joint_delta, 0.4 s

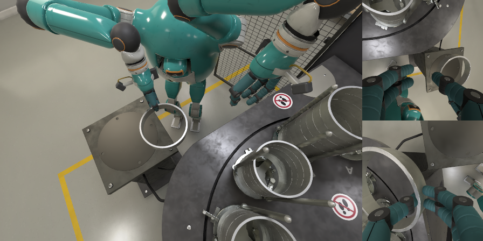R joints 146 55 -88 110 -67 72 49, 426 15 336, 29 22 -93, -75 -56 -36, 0, tips 0 -10 145, 12 7 146, -12 7 146. L joints 164 4 103 88 -117 -115 71, 433 275 486, 20 -24 -95, 58 -75 31, 27, tips 0 23 146, 12 -21 147, -12 -21 147. Torso joints 430. Camera 668 199 853, -37 -15 -92, -23 97 -6

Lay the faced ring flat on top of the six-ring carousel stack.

R488410561313555553276500t500523486i500481490m500482491 L496473505531548513583500t500500500i500499500m500499500
